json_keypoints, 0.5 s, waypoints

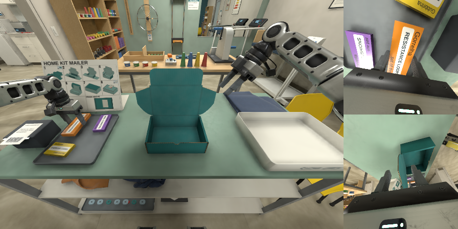R 564 -224 225, 0 52 -86, -100 0 0, 55. L 543 481 44, 0 0 -100, -3 100 0, 56. Base. Head 0 40. Camera 125 0 449, 77 0 -64, 0 -100 0
{"right": {"points": [563.7, -286.2, 327.7, 601.2, -224.1, 225.1, 526.3, -224.4, 224.9]}, "left": {"points": [542.5, 480.7, 164.2, 541.8, 518.7, 44.1, 543.8, 442.7, 44.2]}, "base": [0.0, 0.0, 0.000], "head": [0.000, 0.699]}

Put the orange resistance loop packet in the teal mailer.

{"right": {"points": [562.7, -286.5, 327.8, 600.4, -224.4, 225.2, 525.4, -224.7, 224.9]}, "left": {"points": [535.8, 458.1, 214.8, 534.9, 489.9, 94.8, 536.8, 426.2, 94.8]}, "base": [0.0, -0.1, 0.000], "head": [-0.001, 0.699]}
